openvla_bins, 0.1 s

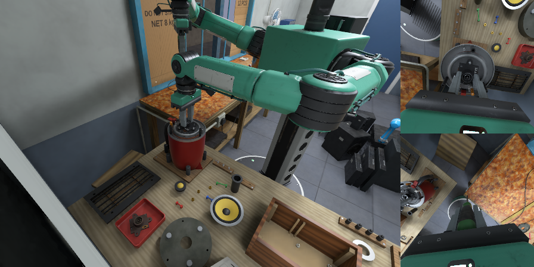R -85 -377 815, -3 79 61, -22 -60 77, 29. L -50 -47 683, -4 79 61, -59 47 -65, 29. Base. Camera 602, 4 -79 -61

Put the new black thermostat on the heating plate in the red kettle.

128 128 128 128 128 128 0 128 128 128 128 128 128 99 128 128 128
